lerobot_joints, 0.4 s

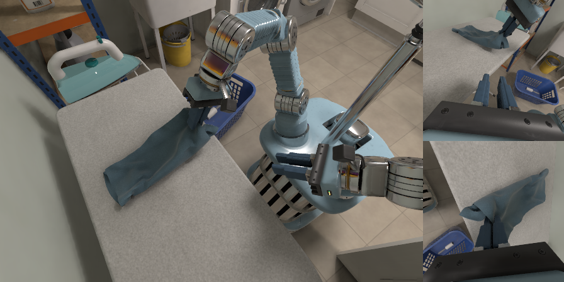R joints -22 18 10 59 -33 90 115, 541 -154 961, 42 -1 -91, 91 -4 42, 7. L joints -44 -11 -18 104 19 45 133, 439 53 963, 47 -75 -48, -85 -53 0, 20. Torso joints 255. Camera 679 154 1424, -26 -44 -86, -84 54 -2
{"right_j1.pos": -22.2, "right_j2.pos": 17.6, "right_j3.pos": 9.6, "right_j4.pos": 59.4, "right_j5.pos": -32.6, "right_j6.pos": 90.0, "right_j7.pos": 115.0, "right_grip.pos": 8, "left_j1.pos": -44.3, "left_j2.pos": -10.5, "left_j3.pos": -18.0, "left_j4.pos": 103.9, "left_j5.pos": 19.0, "left_j6.pos": 45.1, "left_j7.pos": 133.0, "left_grip.pos": 21, "t1.pos": 254.7}

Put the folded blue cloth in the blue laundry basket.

{"right_j1.pos": -23.5, "right_j2.pos": 12.1, "right_j3.pos": 9.9, "right_j4.pos": 62.9, "right_j5.pos": -36.7, "right_j6.pos": 81.1, "right_j7.pos": 114.9, "right_grip.pos": 8, "left_j1.pos": -42.0, "left_j2.pos": -16.9, "left_j3.pos": -14.7, "left_j4.pos": 106.3, "left_j5.pos": 13.6, "left_j6.pos": 50.1, "left_j7.pos": 137.7, "left_grip.pos": 21, "t1.pos": 254.7}
